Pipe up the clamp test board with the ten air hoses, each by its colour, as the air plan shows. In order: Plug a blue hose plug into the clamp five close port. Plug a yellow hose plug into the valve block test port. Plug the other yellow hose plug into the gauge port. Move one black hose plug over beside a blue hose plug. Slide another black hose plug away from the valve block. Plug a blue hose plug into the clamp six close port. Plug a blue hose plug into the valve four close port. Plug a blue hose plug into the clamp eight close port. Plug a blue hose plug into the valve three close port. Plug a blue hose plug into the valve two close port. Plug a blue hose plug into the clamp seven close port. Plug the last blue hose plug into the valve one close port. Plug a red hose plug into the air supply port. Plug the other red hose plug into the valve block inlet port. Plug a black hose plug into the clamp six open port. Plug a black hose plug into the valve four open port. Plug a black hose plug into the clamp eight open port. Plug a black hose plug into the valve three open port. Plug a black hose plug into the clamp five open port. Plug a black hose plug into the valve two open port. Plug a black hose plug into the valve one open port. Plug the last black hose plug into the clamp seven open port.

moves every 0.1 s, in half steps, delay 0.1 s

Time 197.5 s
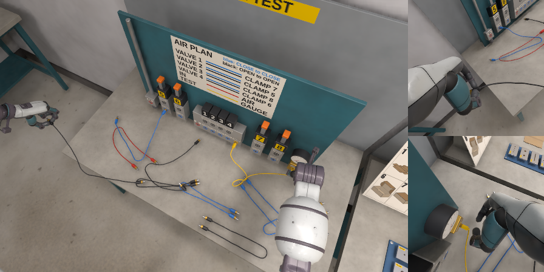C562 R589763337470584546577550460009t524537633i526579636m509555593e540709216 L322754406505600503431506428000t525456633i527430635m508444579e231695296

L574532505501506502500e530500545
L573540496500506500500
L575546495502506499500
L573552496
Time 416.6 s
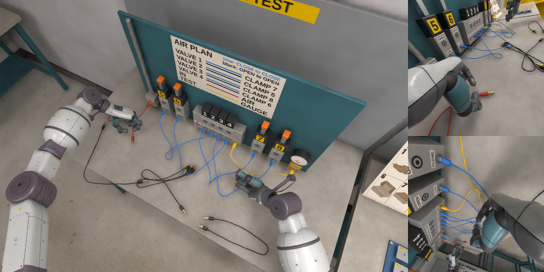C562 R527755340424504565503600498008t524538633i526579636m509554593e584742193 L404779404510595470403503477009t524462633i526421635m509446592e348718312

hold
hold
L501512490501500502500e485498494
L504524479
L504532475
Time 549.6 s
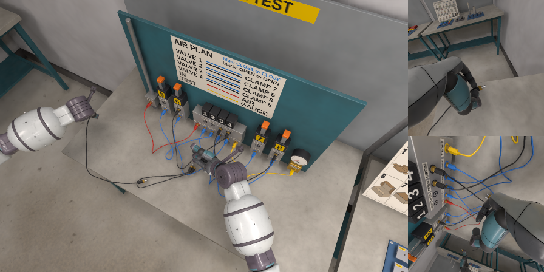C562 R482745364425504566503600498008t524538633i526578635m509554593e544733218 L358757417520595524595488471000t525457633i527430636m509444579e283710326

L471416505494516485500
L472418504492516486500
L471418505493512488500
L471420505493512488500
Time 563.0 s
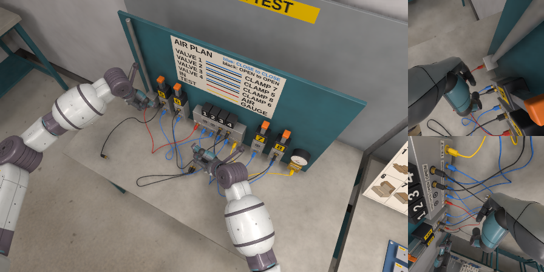C562 R484745363425504566503600498008t524538633i526578635m509554593e545733217 L431749418565576492568438462009t524462633i526421635m509445593e325711343

R534498479 L433504457508518510500
R536498478 L429508454508520511500
R536498478 L428512453507520512500
R537500480 L428512453507522512500e422492474
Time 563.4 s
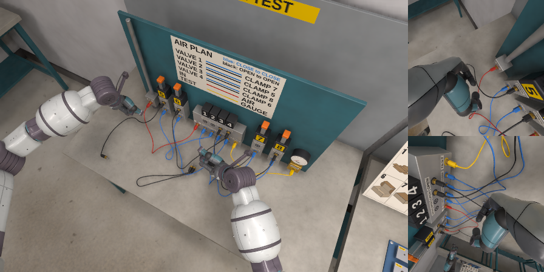C562 R491745359425504566503600498008t524538633i526578635m509554593e547733211 L417751408558581489567446450009t524462633i526421635m509445593e309712338

R538502482 L428508453508524514500
R538502482 L433508457509526513500
R538502482 L438512461511526512500
R541502482 L446514468511528508500
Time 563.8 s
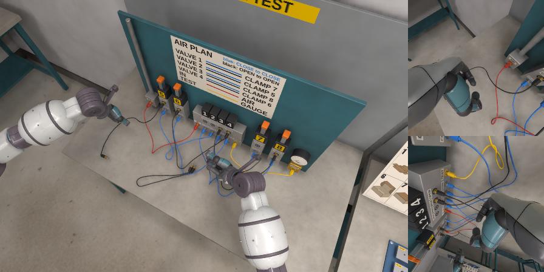C562 R499745355425504566503600498008t524538633i526578635m509554593e548733206 L403753399548587487562456435009t524462633i526421635m509445593e294710332

R542502481e510492476 L452516471512530505500
R539498479501498502500 L457516476514532504500
R536496478 L458516477513532502500
R538500477 L459516479513530502500e440488462
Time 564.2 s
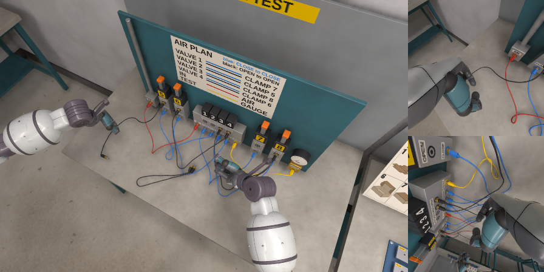C562 R507745350424503565502600498008t524538633i526578635m509554593e550732202 L393756394542590485547465419009t524462633i526421635m509445593e281710325

R540500478 L460518481514530501500
R538500477 L462518480514530501500
R537500475 L464520481513530502500
R538502477 L464520481514530504500
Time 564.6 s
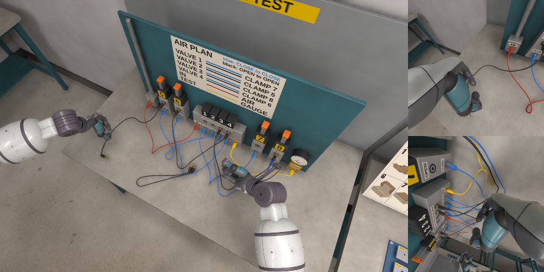C562 R515745346424503565503600499008t524538633i526578635m509554593e551731196 L385760390537592486529474408009t524462633i526421635m509445593e270708317

R539504479 L467522482515530503500
R539504479 L465522483514530501500
R538502477 L465520483514530501500
R538500477e508488477 L468520483513530502500
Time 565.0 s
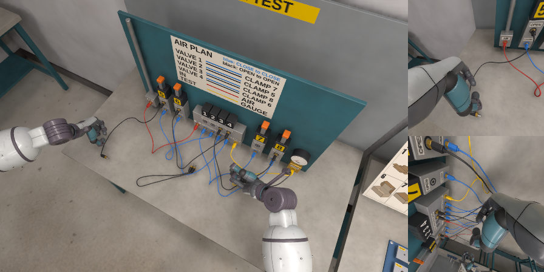C562 R522745341424503565503600499008t524538633i526578635m509554593e552731192 L378764386532594488508485402009t524462633i526421635m509445593e261706309

R538500477 L473522483513530502500
R540498478 L474528482512530500500
R539500479 L476532481511530496500
R541498480 L475536484509532495500
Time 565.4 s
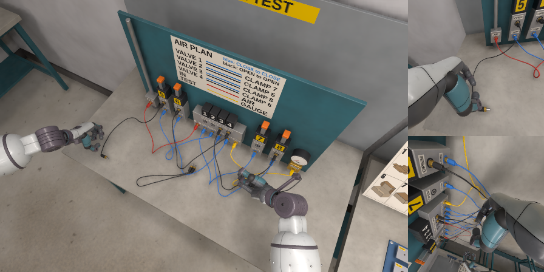C562 R530745337424503565502600499008t524538633i526578635m509554593e554729188 L373770383529595490487494401009t524462633i526421635m509445593e254704302

R540500478 L474540487509532495500
R537500480 L476538490509528495500
R529502482 L481532490507524496500
R523500488 L487524493504518495500
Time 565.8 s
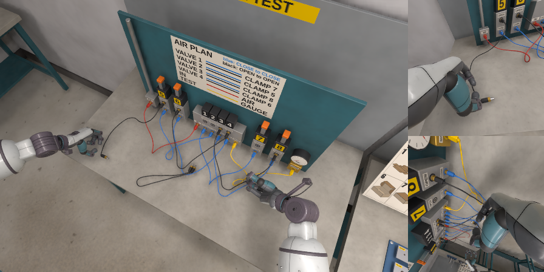C562 R538745332424503565502600498008t524538633i526578635m509554593e554728185 L368777380529595490467500406009t524462633i526421635m509445593e250702297

R516500491 L493518495503514496500
L496512497
R502502499 L500504500500502500500
hold
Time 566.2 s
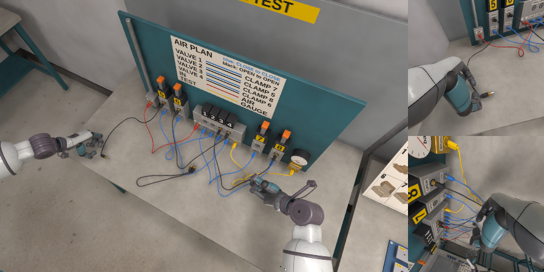C562 R540745331424503565502600499008t524538633i526578635m509554593e554728184 L367780380529595489461502408009t524462633i526421635m509445593e249702296

hold
L509512491500498500500
L516524484500496500500
L522532479500494500500
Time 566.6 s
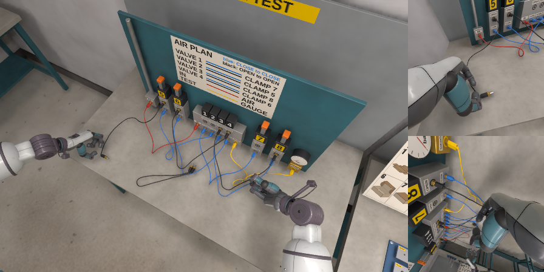C562 R540745331424503565502600498008t524538633i526578635m509554593e554728184 L369782378529595490462502407009t524462633i526421635m509445593e250703297

L520530482500494500500
L513528486500496500500
L505526493
L501520497
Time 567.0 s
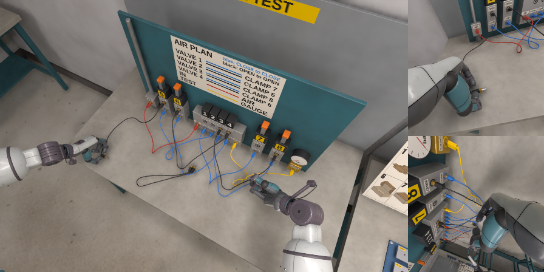C562 R540745331424503565502600498008t524538633i526578635m509554593e554728184 L372788375530595491465502406009t524462633i526421635m509445593e251705298

L499516498
hold
hold
hold
Li500502500
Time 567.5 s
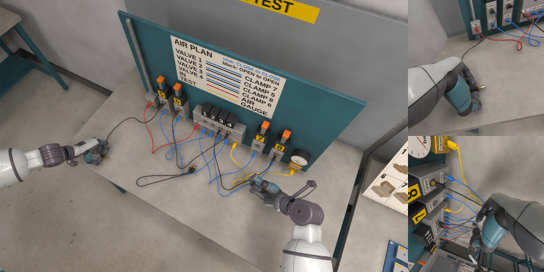C562 R540745331424503565502600498008t524538633i526578635m509554593e554728184 L371789375530595491465502406008t524462633i526421635m509445593e251705298

Lt500497500i500505500
hold
Lt500497500i500505500
Lt500497501i501505500
Li501505500
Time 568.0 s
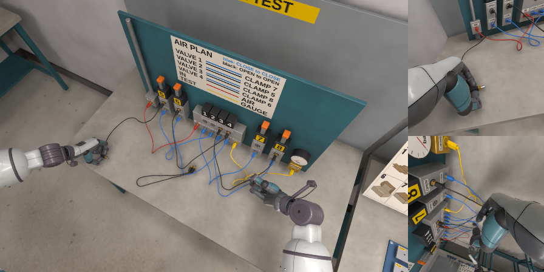C562 R540745331424503565502600498008t524538633i526578635m509554593e554728184 L371789375530595491465502406002t524459633i527427636m509445593e251705298

Lt500501500i500501499
Lt500500499i500502498m500500498
Lt500498499i500503498m500501496
hold
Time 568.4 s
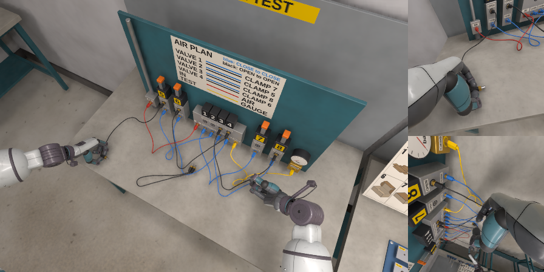C562 R540745331424503565502600498008t524538633i526578635m509554593e554728184 L371789375530595491465502406002t524459633i527428635m509445592e251705298

L500502500t500497499m500500496
Li501503499m500500496
L501494502t501497499m500500496
L501486502m500500496
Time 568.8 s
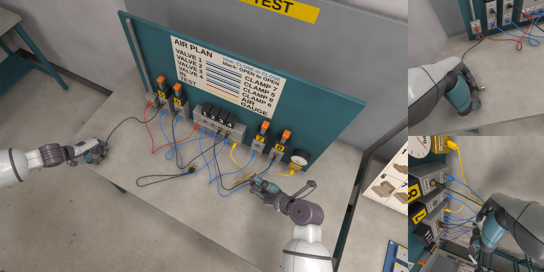C562 R540745331424503565502600498008t524538633i526578635m509554593e554728184 L371789375530595491465502406001t524458632i527429635m509446586e251705298

L501480502i500503499m500500496
L498478501t500498500i500502500m500499497
L498478501i500501500m500499500
L498480501m500500502
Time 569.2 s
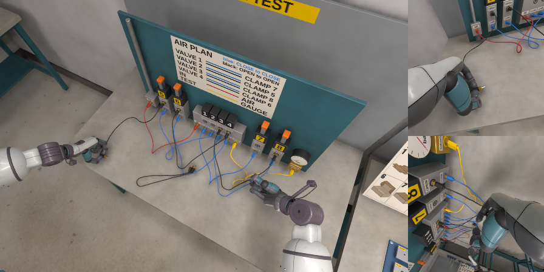C562 R540745331424503565502600498008t524538633i526578635m509554593e554728184 L371786375530595491465502406000t525458633i527430635m509445582e251704297

L500480500t500497499i500502499
L500482500m500500502
L501488502
hold
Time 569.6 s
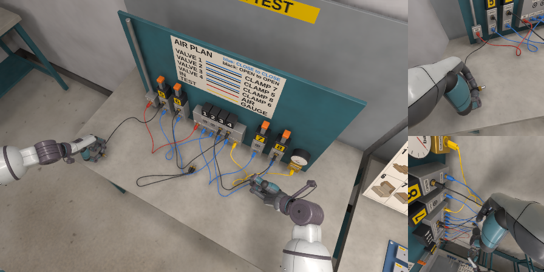C562 R540745331424503565502600498008t524538633i526578635m509554593e554728184 L371782375530595491465502406000t524457633i527430636m509445584e250703297

L500498500
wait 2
L500500500
L504490495500496500500t501496498i501504498m500500499
L511474487498490501500t501495498i501505498m500500497
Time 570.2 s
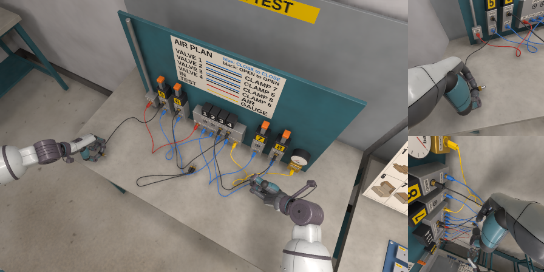C562 R540745331424503565502600498008t524538633i526578635m509554593e554728184 L371781376530595491465502406000t524457633i527430636m509445585e250703297

L520456473496484502500m500500496
L528442460495478503500t500495498m500500496
L537440450493472504500t500494498i501506497m500499497e510494515
L547442452492470502500t500493497i501507496
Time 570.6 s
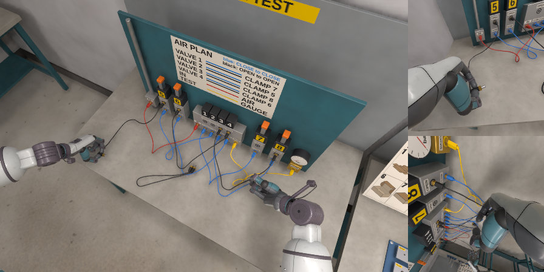C562 R540745331424503565502600499008t524538633i526578635m509554593e554728184 L376772369530595492477499403000t525457633i527430636m509445580e251702298

L555454454490468503500t500492497i501508496
L559468454488468502500t501491496i502509495
L565474455487468501500t501490496i502510495m500500499
L570480453487470501500t501490495e567526568
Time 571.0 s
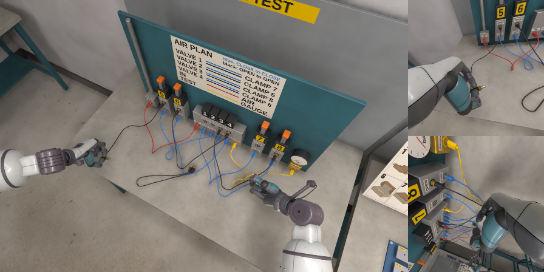C562 R540745331424503565502600498008t524538633i526578635m509554593e554728184 L386763360531595492500492400000t525456633i527430636m509444579e259706307

L574482452485470501500i502511494
L578484455485470501500
L580486459485468501500
L581488460487468501500
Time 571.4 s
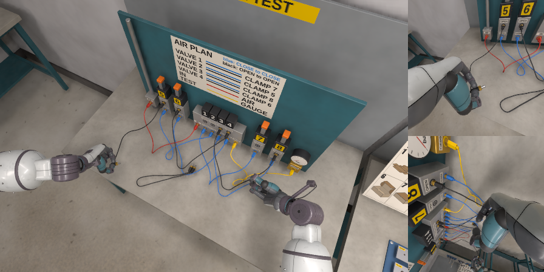C562 R540745331424503565502600499008t524538633i526578635m509554593e554728184 L401759351534594490521482404000t525456633i527430636m509444578e276712321

L580488463487470501500
L580490463487470501500e616522562
L581492465486470499500
L584494470486470496500
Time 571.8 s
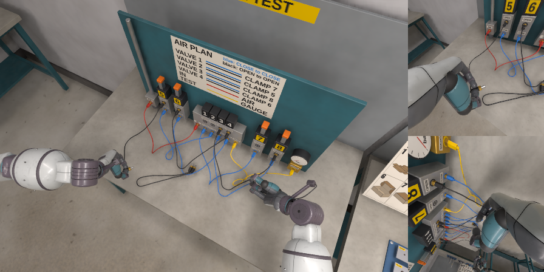C562 R540745331424503565503600498008t524538633i526578635m509554593e554729184 L417757343537592490542474413000t525456633i527430636m509444578e298717333

L585496476485472494500
L586494482485474493500e599518528
L587494489486476492500e593500524
L588494495488476491500e589480524
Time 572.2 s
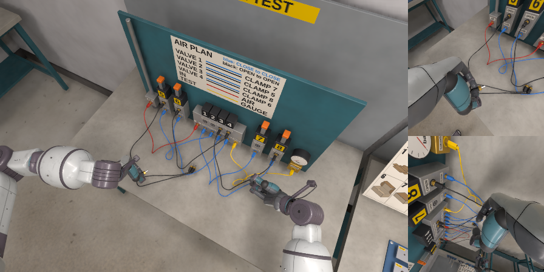C562 R540745331424503565502600498008t524538633i526578635m509554593e554728184 L434755339544589488556463426000t525456633i527430636m509444578e318720339

L589496499488476491500
L589492508488474491500
L587494514486474492500e586510507
L584498520486474492500
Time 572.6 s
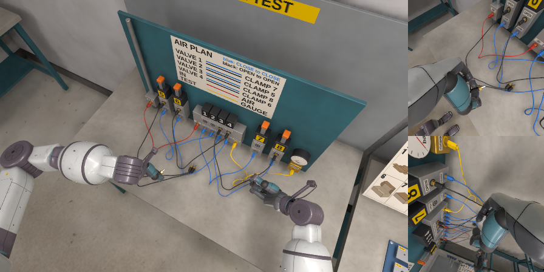C562 R540745331424503565502600498008t524538633i526578635m509554593e554728184 L453754339551585489566453441000t525456633i527430636m509444578e337720342

L577500528487474489500
L570500537489474488500
L565500549492478489500e549506498
L563506557494482489500
